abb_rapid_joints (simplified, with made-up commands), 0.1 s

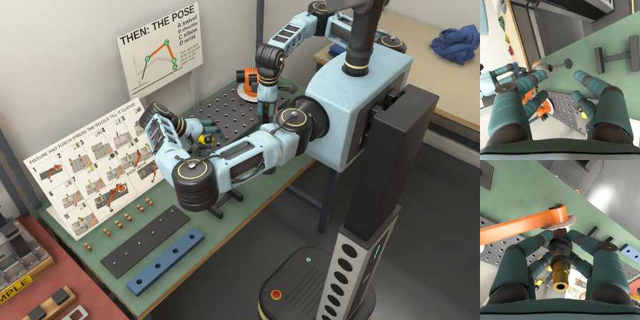R joints 93 14 -89 115 -87 91 159, 313 30 1115, 0 0 -100, -54 84 0, 19, tips 19 -16 130, 19 18 131, -19 16 130, -19 -14 130. L joints 96 86 -103 113 136 -84 -91, 334 250 1130, -31 -67 -67, 23 63 -74, 38, tips 18 27 131, 19 -27 131, -19 -27 131, -19 27 131. Torso joints 829. Base. Camera -360 886 1987, 48 -52 -70, -74 -68 -1
T_ROB_R: MoveAbsJ [93.1,14.1,-88.8,115.4,-86.6,90.5,158.5], v10, fine, tool0;
T_ROB_R: g_MoveTo 18.5;
T_ROB_R: Set_thumb [19.2,-16.4,130.2];
T_ROB_R: Set_index [18.6,18.3,130.9];
T_ROB_R: Set_middle [-18.6,15.8,129.7];
T_ROB_R: Set_ring [-18.6,-14.3,130.1];
T_ROB_L: MoveAbsJ [95.5,85.7,-102.6,112.5,135.8,-84.1,-90.6], v10, fine, tool0;
T_ROB_L: g_MoveTo 38.4;
T_ROB_L: Set_thumb [18.4,27.4,130.6];
T_ROB_L: Set_index [18.6,-27.2,130.7];
T_ROB_L: Set_middle [-18.6,-27.1,131.1];
T_ROB_L: Set_ring [-18.6,26.7,131.2];
Set_torso [828.7];
Set_base [0.0,0.0,0.0];

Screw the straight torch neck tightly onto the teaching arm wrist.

T_ROB_R: MoveAbsJ [92.6,13.9,-88.1,115.3,-86.7,91.3,128.6], v30, fine, tool0;
T_ROB_R: g_MoveTo 31.6;
T_ROB_R: Set_thumb [18.1,-23.6,131.2];
T_ROB_R: Set_index [18.6,24.6,130.9];
T_ROB_R: Set_middle [-18.6,23.9,130.7];
T_ROB_R: Set_ring [-18.6,-24.7,131.1];
T_ROB_L: MoveAbsJ [95.5,85.8,-102.6,112.5,135.8,-84.1,-90.7], v10, fine, tool0;
T_ROB_L: g_MoveTo 38.5;
T_ROB_L: Set_thumb [18.4,27.3,130.6];
T_ROB_L: Set_index [18.6,-27.5,130.7];
T_ROB_L: Set_middle [-18.6,-27.0,131.1];
T_ROB_L: Set_ring [-18.6,26.2,131.2];
